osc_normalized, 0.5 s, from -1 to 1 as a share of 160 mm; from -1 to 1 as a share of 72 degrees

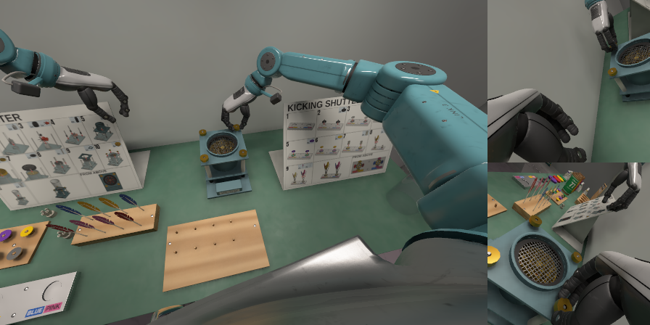R 584 -145 159, 1 0 -100, 26 97 0, 16, tips 15 29 124, 22 60 125, 4 62 126. L 634 189 253, 0 0 -100, -59 80 0, 19, tips 15 -30 125, 21 -64 126, 4 -64 125. Base. Head -19 53. Camera 153 -24 538, 57 -20 -80, -33 -95 0

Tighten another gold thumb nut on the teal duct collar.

[0.002, 0.003, -0.001, -0.002, 0.005, -0.421, 0.97, 0.000, 0.000, 0.000, 0.000, 0.000, 0.000, 0.000, 0.000, 0.000, 0.000, 0.000, 0.000, 0.000, 0.000, 0.000, 0.59, 0.000, 0.000, 0.000, 0.000, 0.000, 0.000, 0.000, 0.000, 0.000, 0.000, 0.000, 0.000, 0.000, 0.000]
